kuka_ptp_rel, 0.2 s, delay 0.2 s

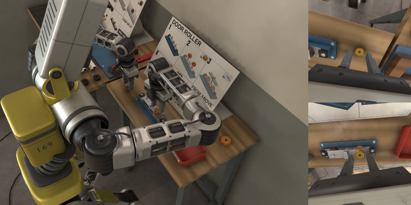R joints 86 19 -90 106 -94 90 79, 375 -15 79, 0 1 -100, 13 -99 0, 35. L joints 70 55 -80 121 77 -90 64, 366 201 33, 0 0 -100, 2 100 0, 38. Torso joints 333. Base. Camera -83 -646 970, 38 55 -74, 83 -56 1

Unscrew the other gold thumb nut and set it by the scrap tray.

R: PTP_REL {A1 -0.61, A2 -0.16, A3 -0.13, A4 -0.26, A5 -0.63, A6 -0.19, A7 6.89}
L: PTP_REL {A1 1.38, A2 0.25, A3 1.45, A4 0.54, A5 2.42, A6 -1.46, A7 -0.32}
